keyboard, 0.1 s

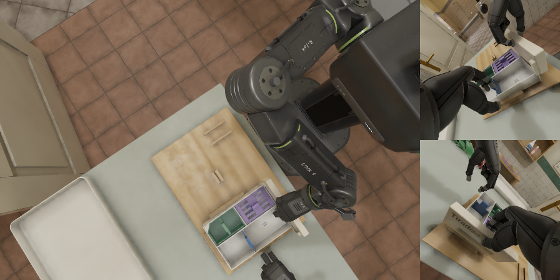R 210 823 -108, 0 100 0, -82 0 -57, 13, tips 13 25 104, 20 51 105, 5 51 105, -8 35 47, -18 35 43. L 176 825 -256, -1 100 0, 67 1 -74, 31, tips 13 -17 104, 20 -61 106, 5 -61 105, -8 -34 55, -18 -33 50. Base. Camera 963, 0 100 9, 100 0 0

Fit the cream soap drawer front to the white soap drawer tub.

R> f1 x13
